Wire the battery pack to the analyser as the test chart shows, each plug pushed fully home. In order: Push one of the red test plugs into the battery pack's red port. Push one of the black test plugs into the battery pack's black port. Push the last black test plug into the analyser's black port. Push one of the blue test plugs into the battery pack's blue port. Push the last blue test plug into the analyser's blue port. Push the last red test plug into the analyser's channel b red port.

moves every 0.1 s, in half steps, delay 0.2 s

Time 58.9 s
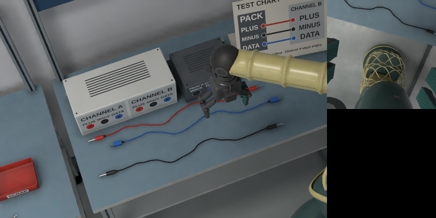C559 R524858467500600500595500532112e634789419

hold
B500500505
B500500516
B500500532
R496500497 B500500546
B500500557
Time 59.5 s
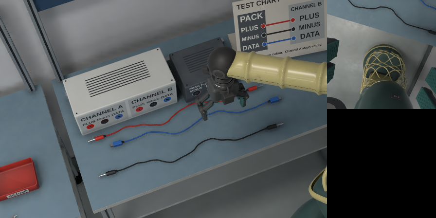C559 R519858462500600500593500536112e631789420

B500500565
R499500498 B500500568
B500500567
B500500562
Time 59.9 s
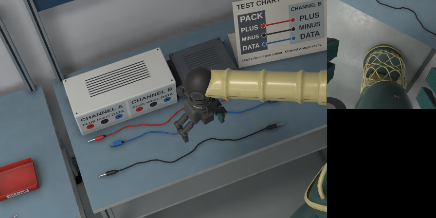C559 R501858444500600500585500553112e619789424

R500500500 B500500553
B500500541
R501500502 B500500527
hold
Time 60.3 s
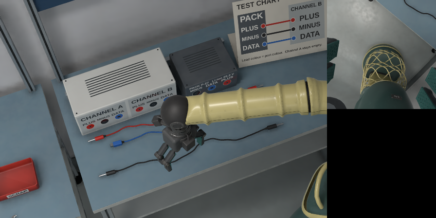C559 R488858425500600500575500567112e608789425

R502500503
hold
hold
hold
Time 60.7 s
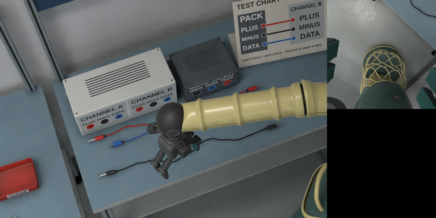C559 R487858423500600500573500568112e607789425

R506508510500506500460e505502522
R516518525500512500460e514504550
R530532550500522500460e525508578
R540546567500532500460e533514601
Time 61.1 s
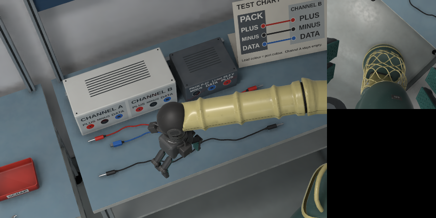C559 R489860426500600500576500565102e608789430

R548556579502538499478e540524622
R551560584502540499500e541534633
R551560584502540499500e541544633
R552560586502542499500e543536595
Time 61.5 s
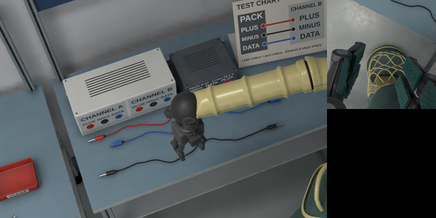C559 R499872442500600501591499541057e617794456

R552560586502542499500e546532575
R552558581502540499500e546526559
R553562587502542499500e545516537
R554562589502542499500e543508520
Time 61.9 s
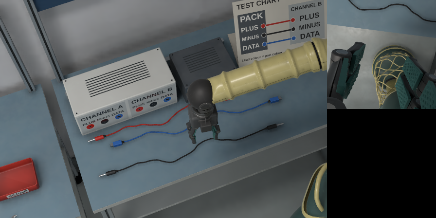C559 R510886461501600501599499511057e626802475

R552558586502540499500e539506513
R549558585502540499500e531506510
R547560586502542499500e528506510
R549560585504542500500e523506508
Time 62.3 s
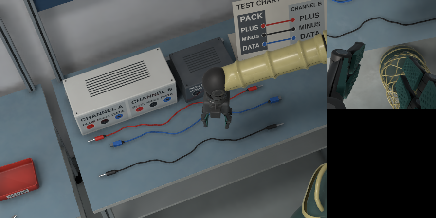C559 R522899481502600501598499479057e635804479

R552558586504542500500e521506509
R552558586502542499500e517508511
R553560587502542499500e513508511
R550560587503540498500e507508512
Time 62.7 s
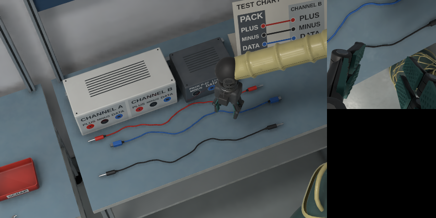C559 R533913500503600501585499448057e640806483

R549558585503540498500e503510514
R547560586504542500500e499512514
R551562588504542500500e496512518
R550560587502540499500e491514521
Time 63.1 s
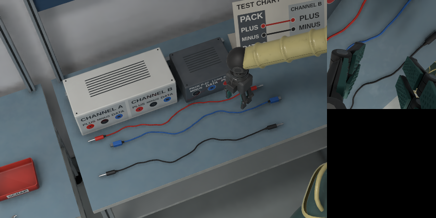C559 R545927520504600502565499424057e642809487

R545554580502538499500e488514520
R541550573504534500500e478506510
R532536553504526500500e476500502
R518518533502516499500
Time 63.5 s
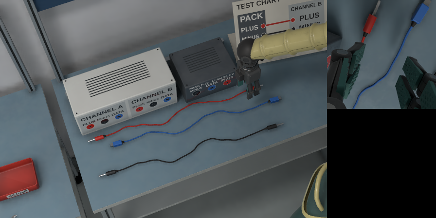C559 R555940538504600501540499408057e640813491

R508506514502506499500
R502502503
hold
hold
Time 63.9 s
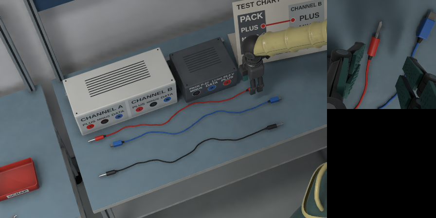C559 R558943542505600501533500406057e638813492

hold
hold
R499512503499498503494
R498530505498494505500
R499552507498492505500e504528532
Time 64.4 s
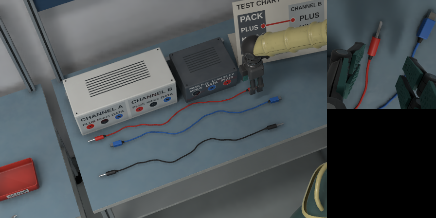C559 R558943542505600502533500406057e638813493

R498564505498492505500e501534538
R499552503498496505500e495526528
R498532501499498503460e492512514
R499512498500500500460e494504506
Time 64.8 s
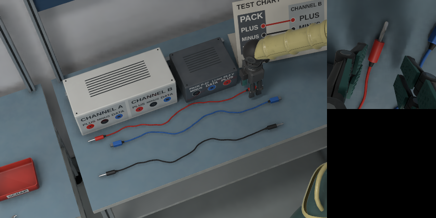C559 R558955543501600500538500408051e637820500

R500502500500500500461e501500502
R500498500e502500499
Re502500499
hold
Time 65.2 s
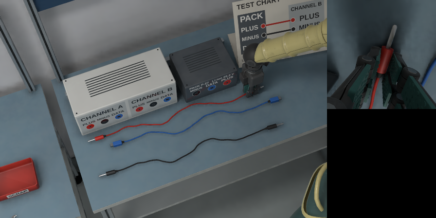C559 R558958544500600500539500408015e637820500

hold
R499500498
hold
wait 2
R500484500500496500500
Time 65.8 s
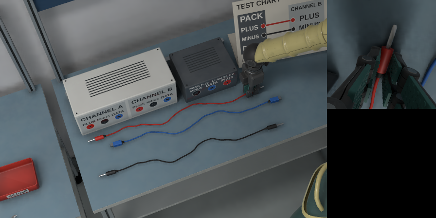C559 R557958544500600500539500408015e637820500

R499466498500490500500
R496444493500478500500e537490489
R493432488502464499500e547494490
R490442483500454500500
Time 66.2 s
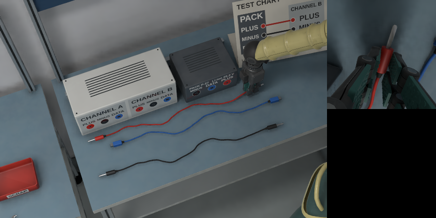C559 R557951543500600500547500412015e641819499

R486462478500448500500
R482478476500446500500e522512511
R481486474499448498500e519518517
R483492473500448500500e514520517
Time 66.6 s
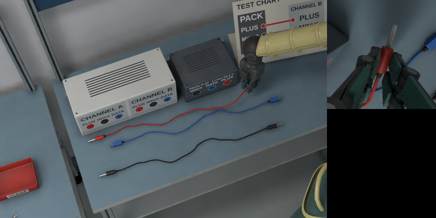C559 R554941538500600501577501436015e649820499

R483496473500446500500e513518516
R482496471500446500500e510518517
R482498471498448501500e505518518
R480500472498448501500e502520520
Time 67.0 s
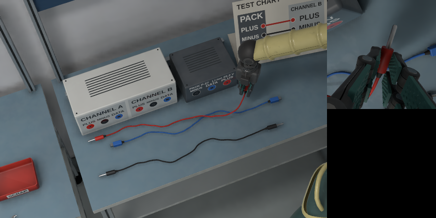C559 R550940532500600501596500472015e651824502

R479500470500446500500e502522520
R478502473500446500500e499520519
R479508479500450500500e493522520
R479526503500462500500e482526526
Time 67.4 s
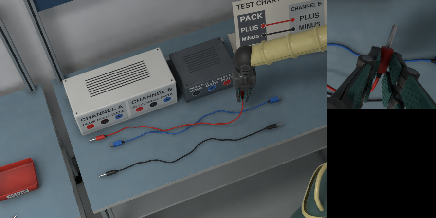C559 R546940526500600500599500513015e651828506

R479540523500476500500e474530531
R482532533500488500500
R488516527
R493502513
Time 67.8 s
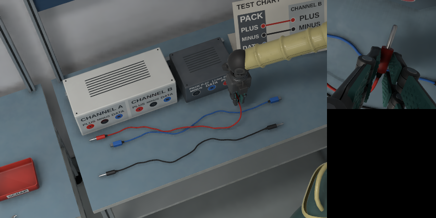C559 R541947530500600500594500534015e647833512

R497498504
hold
hold
hold
R497500502
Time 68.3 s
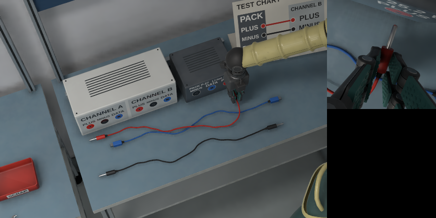C559 R541947532500600500594500534015e646834512

R495500507
R496500509
R497500511
R497498511
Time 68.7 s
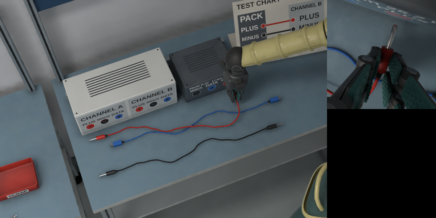C559 R540947533500600500594500533015e645834513

R496498509
R497500506
R495500507
R494498510
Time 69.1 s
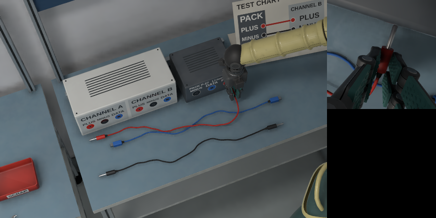C559 R539947536500600500594500533015e644835513

R494498510500500500500
R496498509
R498498508
R496498509
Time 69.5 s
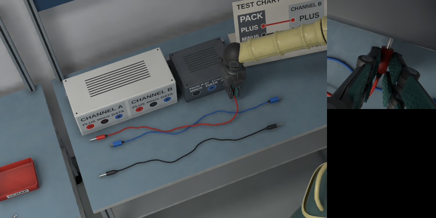C559 R538947538500600500594500534015e643835514

R494498510e500508504
R495498512
R495498512
R495498512
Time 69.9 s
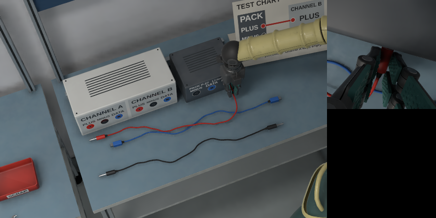C559 R538947540500600499594500534015e643837515

R494498515
R493498516
R494498515
R494498515
